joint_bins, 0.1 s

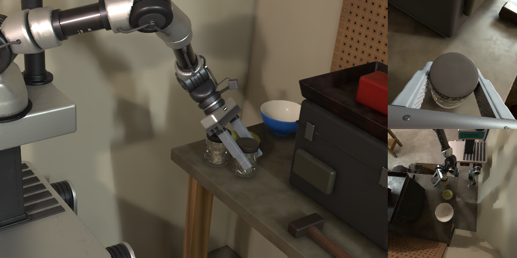R joints -52 67 39 97 -116 61 133, 272 592 50, 63 33 -70, 47 -88 0, 64. Torso joints 329. Camera 1368 -446 931, -70 53 -47, 57 82 7

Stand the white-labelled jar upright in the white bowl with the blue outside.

129 121 131 129 135 128 122 108 128
